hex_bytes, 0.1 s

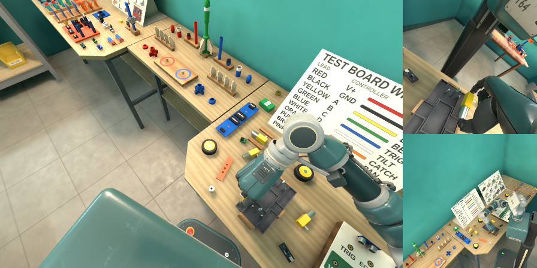R 138 498 114, 3 100 1, -76 3 -64, 38, tips 15 12 124, 15 84 125, 6 45 62, -10 43 56, -22 42 51. Base. Head 28 58. Camera 1353, 0 85 53, 100 0 0

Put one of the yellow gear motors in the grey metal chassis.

8037FF814800800800C39800800800800800800800800800800800800800800800800800800800800
